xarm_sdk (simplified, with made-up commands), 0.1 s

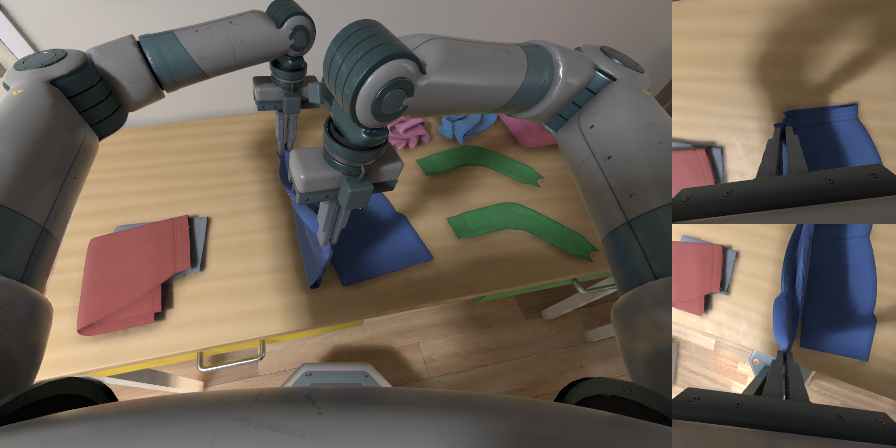R 365 14 952, -6 17 -98, 32 -93 -18, 5. L 662 122 861, -6 17 -98, 32 -93 -18, 8. Base. Head 0 57. Camera 126 1 1357, 54 0 -84, 0 -100 0
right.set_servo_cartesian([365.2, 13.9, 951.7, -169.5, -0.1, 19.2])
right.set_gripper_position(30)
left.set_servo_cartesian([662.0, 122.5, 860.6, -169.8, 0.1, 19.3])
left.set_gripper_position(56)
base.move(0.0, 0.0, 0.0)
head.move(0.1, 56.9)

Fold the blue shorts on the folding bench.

right.set_servo_cartesian([371.4, -4.0, 948.9, -167.5, -0.2, 19.2])
right.set_gripper_position(3)
left.set_servo_cartesian([666.2, 112.7, 858.5, -168.7, 0.3, 19.3])
left.set_gripper_position(43)
base.move(0.0, 0.1, 0.0)
